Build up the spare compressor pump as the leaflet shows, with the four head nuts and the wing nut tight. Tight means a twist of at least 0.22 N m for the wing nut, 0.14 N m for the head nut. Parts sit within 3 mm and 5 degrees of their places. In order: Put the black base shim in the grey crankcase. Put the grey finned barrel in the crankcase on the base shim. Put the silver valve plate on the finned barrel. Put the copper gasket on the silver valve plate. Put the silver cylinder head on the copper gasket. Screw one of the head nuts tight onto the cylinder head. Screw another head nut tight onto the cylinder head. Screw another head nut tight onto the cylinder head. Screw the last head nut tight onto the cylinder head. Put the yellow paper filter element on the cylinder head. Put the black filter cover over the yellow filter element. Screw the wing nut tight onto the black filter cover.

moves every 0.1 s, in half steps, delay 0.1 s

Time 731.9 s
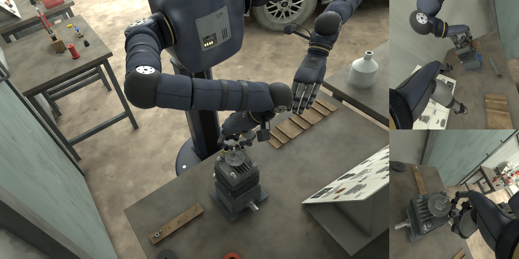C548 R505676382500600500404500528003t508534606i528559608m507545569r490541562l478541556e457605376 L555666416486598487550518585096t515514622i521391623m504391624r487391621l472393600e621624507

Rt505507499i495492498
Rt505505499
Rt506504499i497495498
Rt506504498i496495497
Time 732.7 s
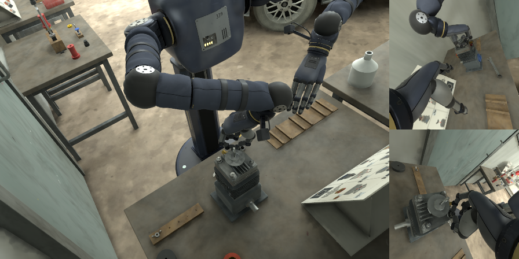C548 R505675383500600500404500528001t512535607i524557609m507545569r490541562l478541556e457605376 L555666416486598487550518585096t515514622i521391623m504391624r487391621l472393600e621624507

Rt505506497i497494497
Rt505506497i499494497
Rt503499499i499500499
Rt502498499i499504499
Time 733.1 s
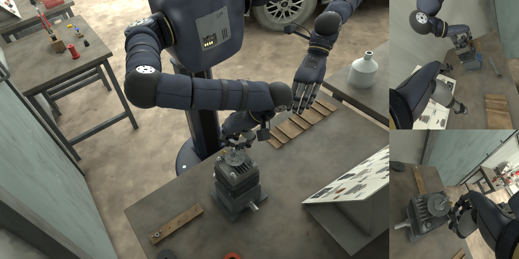C548 R505676383500600500404500528002t517534606i518557609m507545569r490541562l478541556e457605376 L555666416486598487550518585096t515514622i521391623m504391624r487391621l472393600e621624507

Rt501497500i499505500
Rt498498500i501504500
Rt494500500i506501500
Rt490502500i509498500
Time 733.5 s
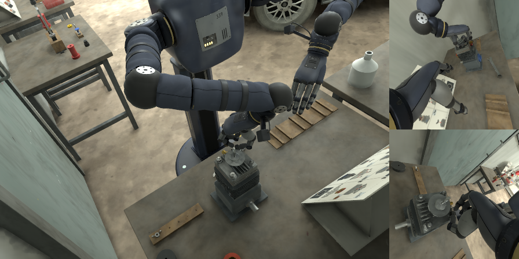C548 R505676382500600500404500528007t518532606i518562609m507545569r490541562l478541556e457605376 L555666416486598487550518585096t515514622i521391623m504391624r487391621l472393600e621624507

Rt490502501i508496500
Rt495503500i504495499
Rt500505499i499494498
Rt505507498i496492498
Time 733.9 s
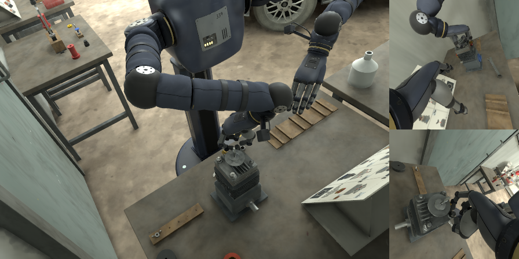C548 R505676382500600500404500528003t507534606i528558608m507545569r490541562l478541556e457605376 L555666416486598487550518585096t515514622i521391623m504391624r487391621l472393600e621624507

Rt506507498i496493498
Rt505504499
R500502500t505504498i496495497
Rt506504498
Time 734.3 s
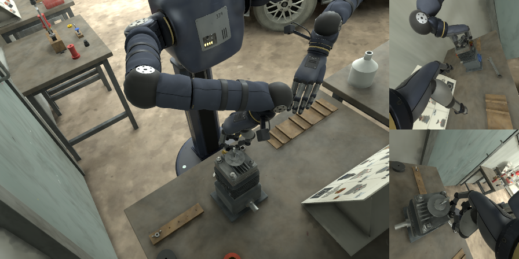C548 R505676382500600500404500528000t509537606i526555609m507545569r490541562l478541556e457605376 L555666416486598487550518585096t515514622i521391623m504391624r487391621l472393600e621624507

Rt507504498i496495497
Ri496495497
Rt507505497i496495496
Rt506506497
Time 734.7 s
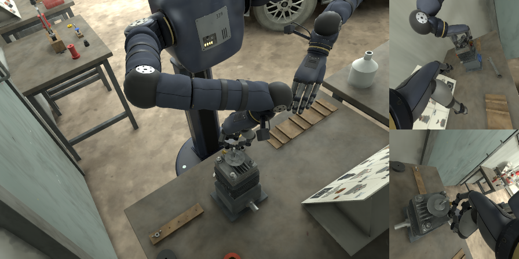C548 R505676383500600500404500528001t513535607i523557609m507545569r490541562l478541556e457605376 L555666416486598487550518585096t515514622i521391623m504391624r487391621l472393600e621624507

Rt505506497i498494497
Rt504506497
Rt502499500i499502500
Rt502497499i499505499
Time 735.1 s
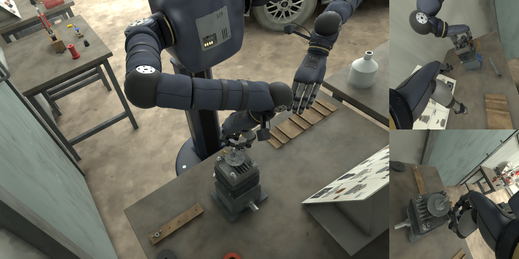C548 R505676383500600499404500528002t517534606i518557609m507545569r490541562l478541556e457605376 L555666416486598487550518585096t515514622i521391623m504391624r487391621l472393600e621624507

Rt500497499i500505499
Rt496499500i504502500
R500500500t492501500i508499500
Rt490502501i509496500
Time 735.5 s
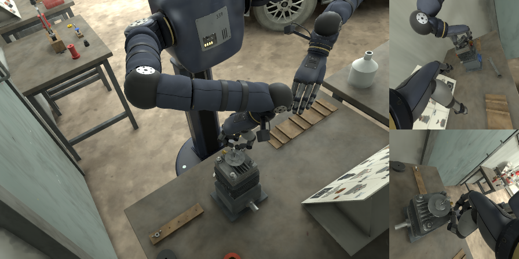C548 R505676382500600500404500528007t517532605i519562608m507545569r490541562l478541556e457605376 L555666416486598487550518585096t515514622i521391623m504391624r487391621l472393600e621624507

Rt493503500i506496500
Rt498504500i501495499
Rt503506499i497493498
Rt505507498i495492497
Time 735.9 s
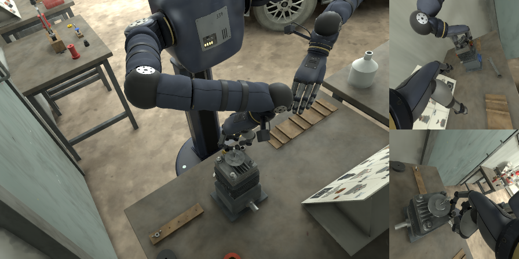C548 R505676382500600500404500528001t508535606i528557608m507545569r490541562l478541556e457605376 L555666416486598487550518585096t515514622i521391623m504391624r487391621l472393600e621624507

Rt505505499i496495498
hold
Rt506504498
Rt506504497i496495497
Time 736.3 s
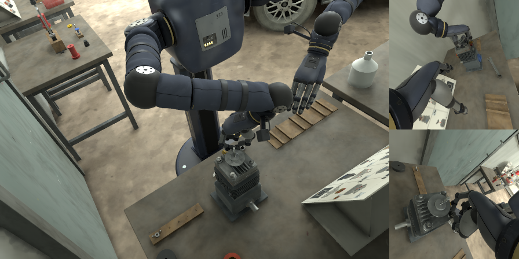C548 R505676382500600500404500528000t510536607i525556609m507545569r490541562l478541556e457605376 L555666416486598487550518585096t515514622i521391623m504391624r487391621l472393600e621624507

Rt507504497
Rt507505497i496495497
Rt506506497
Rt505506497i498495497
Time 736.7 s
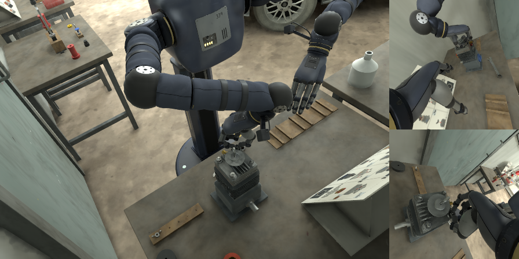C548 R505676383500600500404500528001t515534607i521557609m507545569r490541562l478541556e457605376 L555666416486598487550518585096t515514622i521391623m504391624r487391621l472393600e621624507

Rt504506497
Rt502499499i499501499
Rt502498499i499504499
Rt501497500i499505500
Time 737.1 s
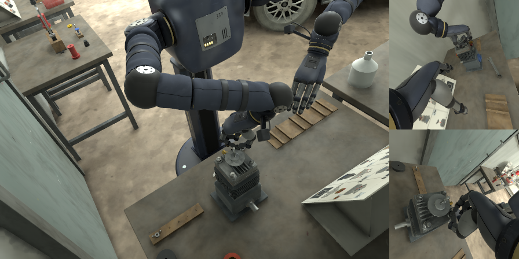C548 R505676383500600499404500528002t518534606i518558609m507545569r490541562l478541556e457605376 L555666416486598487550518585096t515514622i521391623m504391624r487391621l472393600e621624507

Rt498498500i502503500
Rt493500500i506500500
Rt490502500i510497500
Rt491503500i508496500
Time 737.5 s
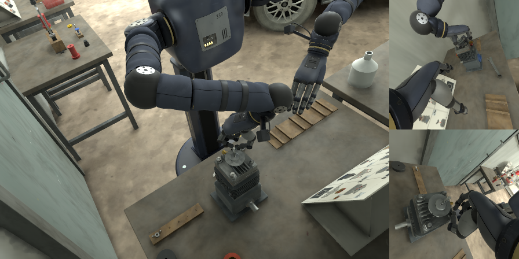C548 R505676382500600500404500528006t516532605i521562608m507545569r490541562l478541556e457605376 L555666416486598487550518585096t515514622i521391623m504391624r487391621l472393600e621624507

Rt496503500i503495499
Rt501505499i498494498
Rt505507499i496492498
Rt506506499i496494498
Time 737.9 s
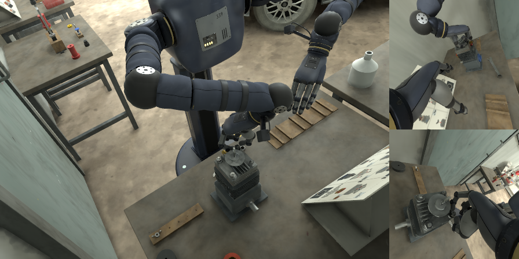C548 R505676382500600500404500528000t508536605i527556607m507545569r490541562l478541556e457605376 L555666416486598487550518585096t515514622i521391623m504391624r487391621l472393600e621624507

hold
Ri496495497
Rt506504498i496495497
Rt506504497i495495496
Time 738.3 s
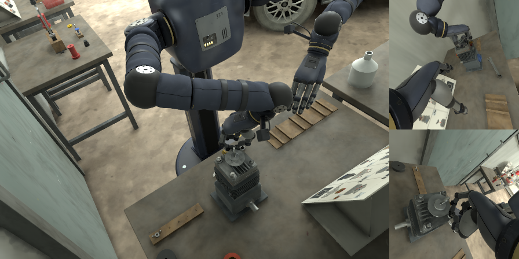C548 R505676382500600500404500528000t510536607i526556609m507545569r490541562l478541556e457605376 L555666416486598487550518585096t515514622i521391623m504391624r487391621l472393600e621624507

Rt507505497
Rt506505497i496495497
Rt506506497
hold
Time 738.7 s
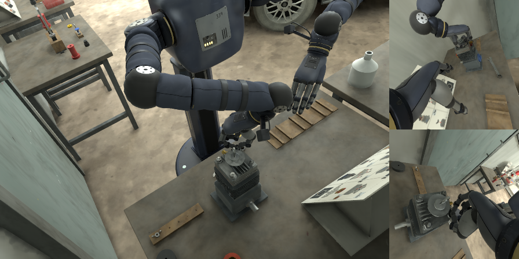C548 R505676383500600500404500528001t515534607i521557609m507545569r490541562l478541556e457605376 L555666416486598487550518585096t515514622i521391623m504391624r487391621l472393600e621624507

Rt502500499i499500499
Rt502499499i499503499
R499502498t501497499i499505499
Rt499498500i501504500
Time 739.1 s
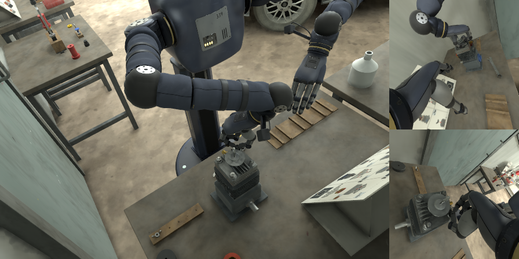C548 R505676382500600499404500528003t518534606i518559608m507545569r490541562l478541556e457605376 L555666416486598487550518585096t515514622i521391623m504391624r487391621l472393600e621624507

Rt495499500i505501500
Rt491501500i508498500
Rt490502501i509496500
Rt494503501i505496500
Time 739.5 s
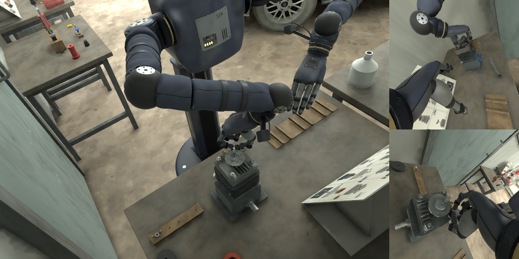C548 R505676382500600500404500528006t513532605i523561608m507545569r490541562l478541556e457605376 L555666416486598487550518585096t515514622i521391623m504391624r487391621l472393600e621624507

Rt499505500i500495499
Rt504507498i496493498
Rt505507498i495492498
Rt505504499i496495498
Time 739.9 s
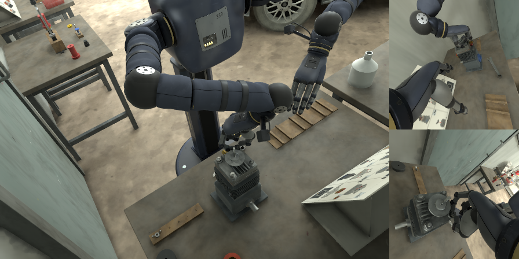C548 R505676382500600500404500528000t509537606i527556608m507545569r490541562l478541556e457605376 L555666416486598487550518585096t515514622i521391623m504391624r487391621l472393600e621624507

Rt506504498
hold
Rt506504497i497495496
Rt507505497i497495496
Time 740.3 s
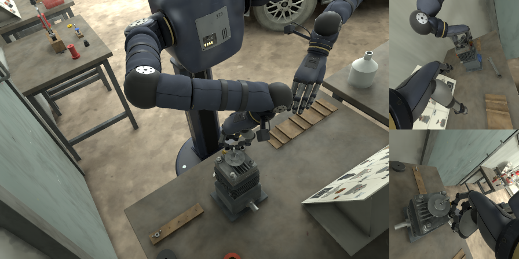C548 R505676382500600500404500528000t511536607i524556609m507545569r490541562l478541556e457605376 L555666416486598487550518585096t515514622i521391623m504391624r487391621l472393600e621624507

Rt507505497i496495497
Rt507505497
Ri498494497
Rt504506497
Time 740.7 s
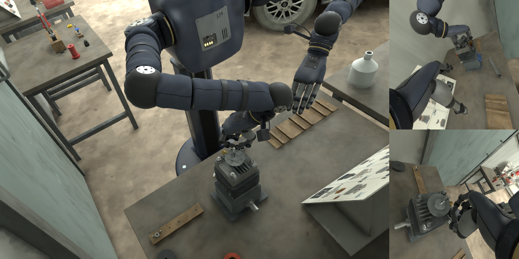C548 R505676383500600500404500528001t516535606i520557609m507545569r490541562l478541556e457605376 L555666416486598487550518585096t515514622i521391623m504391624r487391621l472393600e621624507

Rt502499500i499501499
R499502498t502498499i499504499
Rt501497499i500505499
Rt497498500i503503500
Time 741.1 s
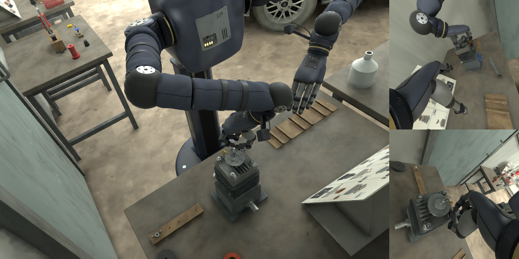C548 R505676382500600499404500528003t519534606i518559608m507545569r490541562l478541556e457605376 L555666416486598487550518585096t515514622i521391623m504391624r487391621l472393600e621624507

Rt492500500i507500500
Rt489502501i509497500
Rt492503501i507496500
Rt497504500i502495499
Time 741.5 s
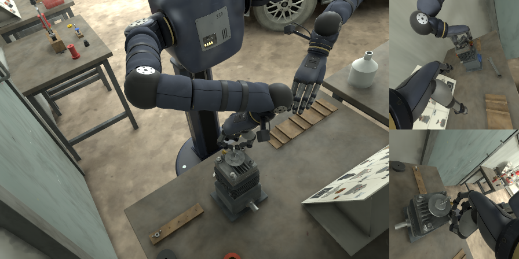C548 R505676382500600500404500528005t511533606i525561608m507545569r490541562l478541556e457605376 L555666416486598487550518585096t515514622i521391623m504391624r487391621l472393600e621624507

Rt502506499i497493499
Rt505507498i495492498
Rt505505499
Rt506504498
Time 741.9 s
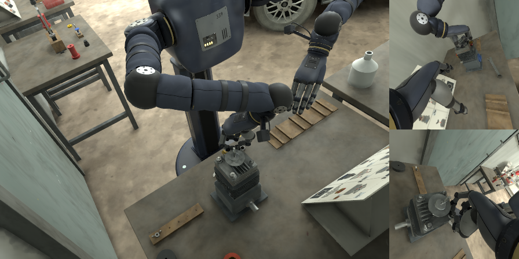C548 R505676382500600500404500528000t509537606i526555608m507545569r490541562l478541556e457605376 L555666416486598487550518585096t515514622i521391623m504391624r487391621l472393600e621624507

Ri497495497
Rt506504497i496495496
Rt507504497
Rt507505497i496495496
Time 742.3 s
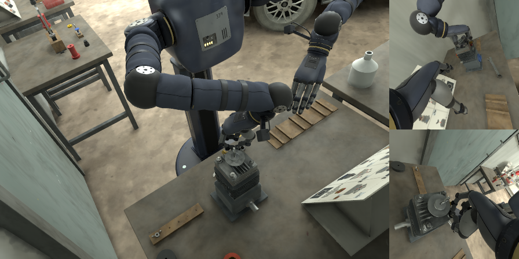C548 R505676383500600500404500528000t511535607i524556609m507545569r490541562l478541556e457605376 L555666416486598487550518585096t515514622i521391623m504391624r487391621l472393600e621624507

Rt507505497i497495497
Ri497494497
Rt504506497
Rt502499500i499500499
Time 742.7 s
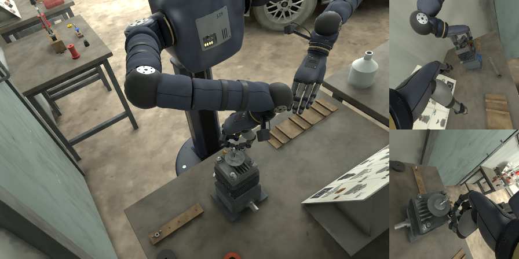C548 R505676383500600500404500528001t517534606i519557609m507545569r490541562l478541556e457605376 L555666416486598487550518585096t515514622i521391623m504391624r487391621l472393600e621624507

Rt502498499i500503499
Rt501497499i499505499
Rt498498500i501504500
Rt494500500i506501500
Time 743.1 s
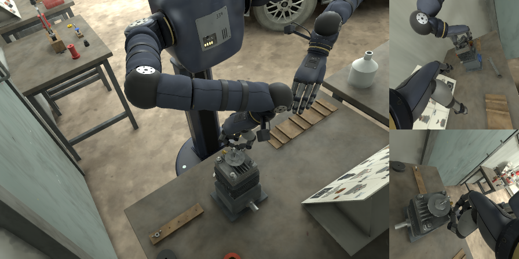C548 R505676382500600499404500528005t519532605i518560608m507545569r490541562l478541556e457605376 L555666416486598487550518585096t515514622i521391623m504391624r487391621l472393600e621624507

Rt490502500i509498500
Rt490502501i508496500
Rt495503501i504495500
Rt501505500i500494499
